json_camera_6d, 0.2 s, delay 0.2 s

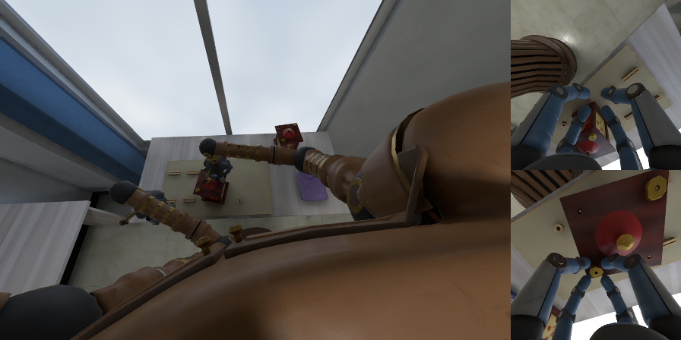R -200 25 992, 0 43 90, -38 -83 40, 36, tips 0 -28 179, 27 0 179, 0 28 179, -27 0 179. L -458 202 849, 0 43 90, -100 5 -2, 36, tips 0 27 178, 28 0 179, 0 -28 179, -27 0 179. Camera 1849, 0 -44 -90
{"right": {"position": [-0.200, 0.025, 0.992], "rotation": [-0.924, 0.345, -0.163, -0.381, -0.834, 0.400], "gripper": 0.036, "thumb": [0.000, -0.028, 0.179], "index": [0.027, 0.000, 0.179], "middle": [0.000, 0.028, 0.179], "ring": [-0.027, 0.000, 0.179]}, "left": {"position": [-0.458, 0.202, 0.849], "rotation": [0.058, 0.899, -0.434, -0.998, 0.053, -0.024], "gripper": 0.036, "thumb": [0.000, 0.027, 0.178], "index": [0.028, 0.000, 0.179], "middle": [0.000, -0.028, 0.179], "ring": [-0.027, 0.000, 0.179]}}

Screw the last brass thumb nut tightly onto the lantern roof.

{"right": {"position": [-0.201, 0.024, 0.991], "rotation": [-0.327, 0.850, -0.413, -0.945, -0.294, 0.143], "gripper": 0.036, "thumb": [0.000, -0.027, 0.178], "index": [0.027, 0.000, 0.178], "middle": [0.000, 0.027, 0.179], "ring": [-0.027, 0.000, 0.179]}, "left": {"position": [-0.458, 0.202, 0.849], "rotation": [0.058, 0.899, -0.434, -0.998, 0.054, -0.024], "gripper": 0.035, "thumb": [0.000, 0.027, 0.178], "index": [0.028, 0.000, 0.179], "middle": [0.000, -0.028, 0.179], "ring": [-0.027, 0.000, 0.179]}}
